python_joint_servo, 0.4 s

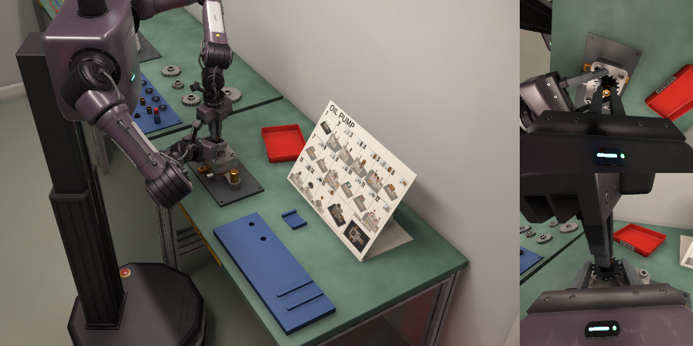R joints 47 29 -119 107 34 -21 44, 336 127 97, 47 80 -37, 86 -50 0, 54. L joints 89 39 -113 123 -70 -13 124, 337 129 125, 0 -1 -100, 74 68 -1, 12. Torso joints 897. Base. Camera 490 -1447 1256, 0 77 -63, 100 0 0
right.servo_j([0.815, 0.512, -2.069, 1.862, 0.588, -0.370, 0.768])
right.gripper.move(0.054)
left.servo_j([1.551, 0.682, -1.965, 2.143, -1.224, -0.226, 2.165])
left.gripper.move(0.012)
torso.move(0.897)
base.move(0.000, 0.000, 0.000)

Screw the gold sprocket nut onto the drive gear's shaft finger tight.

right.servo_j([0.816, 0.512, -2.068, 1.864, 0.586, -0.372, 0.769])
right.gripper.move(0.044)
left.servo_j([1.637, 0.643, -2.061, 2.149, -1.158, -0.191, 1.236])
left.gripper.move(0.000)
